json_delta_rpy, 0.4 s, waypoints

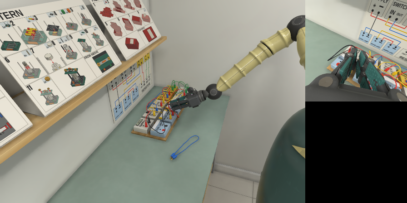R 781 -117 995, 66 64 -38, 70 -72 0, 11. Base. Camera 14 616 1647, 69 -52 -51, -63 -77 -6

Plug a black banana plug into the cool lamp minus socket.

{"arm": {"position": {"x": 13.0, "y": 35.9, "z": -42.7}, "rotation": {"roll": 13.0, "pitch": -12.7, "yaw": -7.7}, "grip": 0.00}, "base": {"forward": -0.1, "left": 0.1, "turn_left": 0.0}}
